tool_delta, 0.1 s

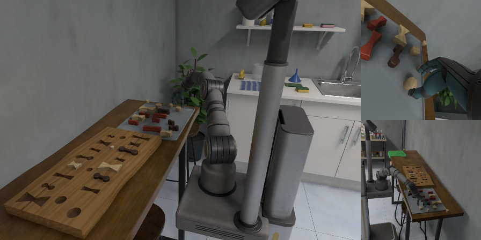R -10 528 1322, 0 100 0, -70 0 71, 47, tips 13 9 105, 20 69 105, 5 69 105. Base. Camera 580, 0 43 90, 100 -1 0

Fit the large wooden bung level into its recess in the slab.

R498501503500499501501t500499500i500500500m500500500 B500500500
